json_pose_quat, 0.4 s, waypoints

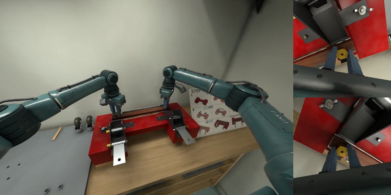R 565 -274 166, 0 0 -100, -72 69 0, 24. L 563 25 165, 1 0 -100, 59 81 0, 24. Base. Head -15 31. Camera 116 -24 521, 83 -23 -52, -27 -96 0
{"right": {"position": [0.565, -0.274, 0.166], "rotation": [0.001, -0.394, 0.919, 0.000], "gripper": 0.024}, "left": {"position": [0.563, 0.025, 0.165], "rotation": [0.003, 0.309, 0.951, 0.001], "gripper": 0.024}, "base": [0.000, 0.000, 0.000], "head": [-0.269, 0.541]}

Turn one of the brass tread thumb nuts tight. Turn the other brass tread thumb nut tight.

{"right": {"rotation": [0.001, -0.396, 0.918, 0.000], "gripper": 0.000}, "left": {"gripper": 0.000}}
